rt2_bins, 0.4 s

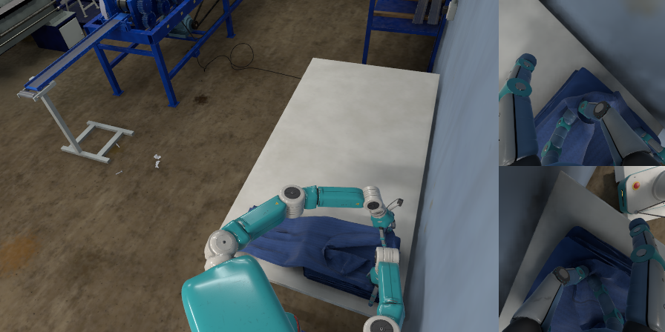R 531 43 72, 3 -2 -100, -49 87 -3, 2, tips 0 3 121, 77 0 121, 0 18 121, -76 0 122. L 685 203 115, 34 -25 -91, 60 -69 41, 0, tips 0 -3 121, 75 0 122, 0 -16 121, -75 0 122. Base. Camera -13 -364 1425, 20 65 -74, 91 -40 -11

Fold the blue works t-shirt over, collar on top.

0 128 128 132 128 128 128 255 128 128 128 128 128 128 128 128 128 129 128 128 128 128 128 128 128 128 255 128 128 128 128 128 128 128 128 128 128 128 128 128 128 128
